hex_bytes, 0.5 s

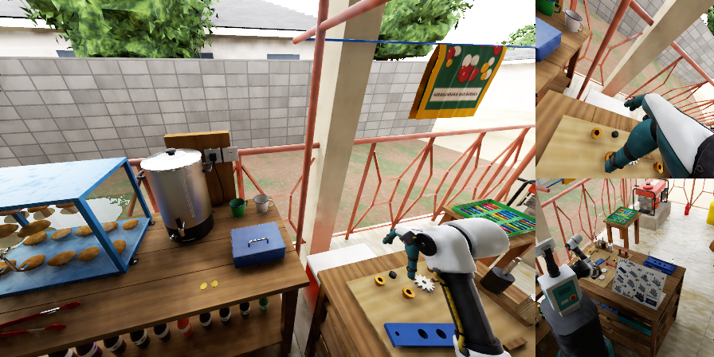R 393 474 359, 0 100 0, 4 0 100, 96, tips 15 -12 123, 24 105 124, 6 106 125, -10 40 70, -21 37 70. Base. Head 7 26. Camera 1446, 0 49 87, 100 1 0

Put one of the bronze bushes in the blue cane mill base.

82481891E8048207E435A8038B181080A72D8087FF75580080080080080880F7D9800800800800800
